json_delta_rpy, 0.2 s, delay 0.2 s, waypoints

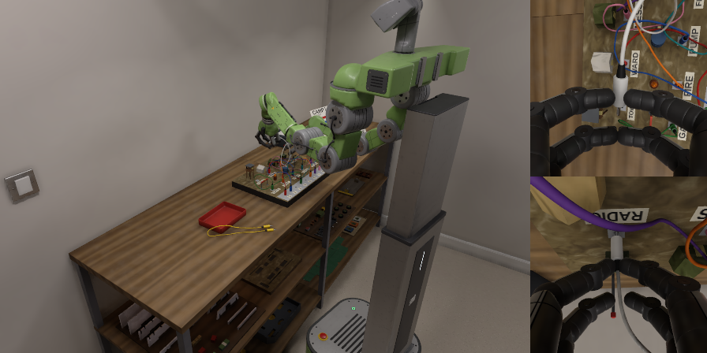R 723 -218 91, 64 12 -76, -18 98 1, 1, tips 18 -9 147, 18 8 147, -18 13 146, -18 -12 146. L 642 24 220, 26 -22 -94, -95 -20 -22, 6, tips 18 11 131, 18 -11 130, -18 -7 128, -18 6 128. Base. Camera -562 1172 921, 65 -61 -47, -69 -73 0

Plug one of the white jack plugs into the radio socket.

{"right": {"position": {"x": -0.1, "y": -0.7, "z": -12.9}, "rotation": {"roll": -0.3, "pitch": -0.4, "yaw": 0.0}, "grip": 0.00, "thumb": {"thumb_x": 0.1, "thumb_y": 9.0, "thumb_z": -4.3}, "index": {"index_x": 0.0, "index_y": -13.6, "index_z": -6.9}, "middle": {"middle_x": 0.0, "middle_y": 0.1, "middle_z": 0.0}, "ring": {"ring_x": 0.0, "ring_y": -0.1, "ring_z": 0.0}}, "left": {"position": {"x": -0.4, "y": -0.9, "z": 0.5}, "rotation": {"roll": 0.2, "pitch": -0.4, "yaw": -0.3}, "grip": 0.00, "thumb": {"thumb_x": 0.0, "thumb_y": -4.0, "thumb_z": -2.2}, "index": {"index_x": 1.0, "index_y": 7.0, "index_z": -4.0}, "middle": {"middle_x": 0.0, "middle_y": 1.4, "middle_z": -1.3}, "ring": {"ring_x": 0.0, "ring_y": -1.2, "ring_z": -0.1}}, "base": {"forward": 0.3, "left": -0.4, "turn_left": 0.1}}
